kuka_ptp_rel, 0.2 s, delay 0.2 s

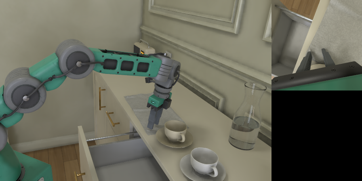R joints 41 48 0 60 -33 75 -88, 558 -320 892, 3 17 -99, 98 -18 0, 36. Torso joints 455. Camera -287 -602 1418, 84 37 -39, 42 -91 4

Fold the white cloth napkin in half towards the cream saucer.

PTP_REL {A1 -1.21, A2 -2.94, A3 2.18, A4 2.98, A5 6.50, A6 -2.29, A7 -8.98}
GRIP(36.1)
